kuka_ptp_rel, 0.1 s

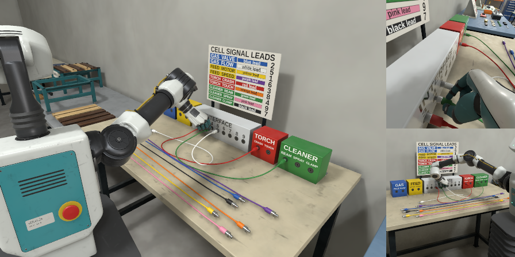R joints -36 121 55 -85 86 -20, 357 -716 58, 8 -50 -86, -99 -16 0, 0, tips 15 36 124, 17 58 125, 6 44 64, -10 42 57, -21 41 52. Torso joints 217. Base. Camera -575 -31 587, 76 -49 -42, -54 -84 1

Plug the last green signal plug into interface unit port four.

PTP_REL {A1 -0.89, A2 0.31, A3 -0.93, A4 0.91, A5 0.08, A6 -0.27}
GRIP(0.0)
SET_thumb({thumb_x 0.8, thumb_y 4.0, thumb_z -3.5})
SET_index({index_x 0.8, index_y -3.1, index_z -3.2})
SET_little({little_x -0.4, little_y 1.0, little_z -0.7})
